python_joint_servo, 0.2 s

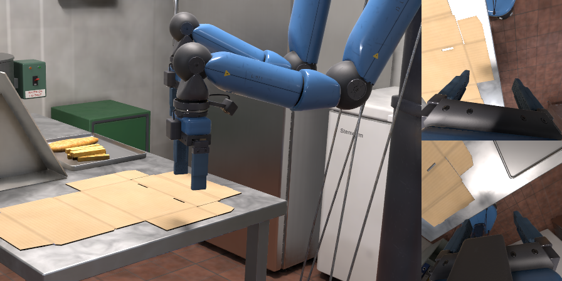R joints 9 1 115 0 -115 -9, 421 -273 130, 0 0 -100, 0 -100 0, 94. L joints -9 19 85 0 -105 9, 547 145 105, 0 0 -100, 0 100 0, 94. Torso joints 830. Base. Camera 1000 1386 512, -36 -90 -25, -93 36 4
right.servo_j([0.164, 0.010, 2.004, 0.000, -2.009, -0.164])
right.gripper.move(0.094)
left.servo_j([-0.149, 0.336, 1.490, 0.000, -1.826, 0.149])
left.gripper.move(0.094)
torso.move(0.830)
base.move(0.000, 0.000, 0.000)

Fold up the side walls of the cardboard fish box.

right.servo_j([0.163, 0.009, 2.005, 0.000, -2.010, -0.163])
left.servo_j([-0.148, 0.336, 1.492, 0.000, -1.827, 0.148])
base.move(0.004, -0.009, 0.014)
